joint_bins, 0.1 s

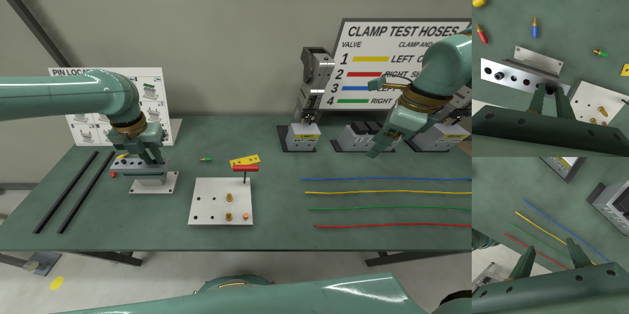R joints 110 79 -93 114 -126 121 -50, 401 -404 201, 0 -1 -100, 69 -72 0, 61. L joints 113 45 -111 109 125 -93 90, 462 207 137, 0 1 -100, 0 -100 -1, 22. Torso joints 321. Base. Camera 149 -7 502, 63 -6 -77, -9 -100 0

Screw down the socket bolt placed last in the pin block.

128 128 128 128 128 128 128 141 135 125 118 127 130 136 170 51 128 128 128 128
